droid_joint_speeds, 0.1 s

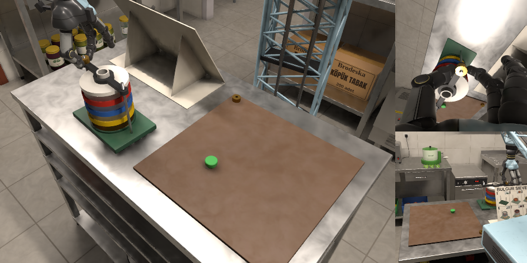R joints 1 61 -44 75 44 61 116, 795 -344 196, -1 0 -100, -97 -23 1, 21, tips 0 -23 175, 30 96 175, 0 22 178, -30 97 175. Torso joints 667. Base. Camera 1326 393 718, -60 -40 -69, -55 84 -1

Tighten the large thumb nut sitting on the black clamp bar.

[-0.04, 0.03, -0.09, 0.01, 0.09, 0.03, 0.54, 0.96, 0.000, 0.000, 0.000, 0.000, 0.000, 0.000, 0.000, 0.000, 0.000, 0.000, 0.000, 0.000, 0.000, 0.000, 0.000, 0.00]
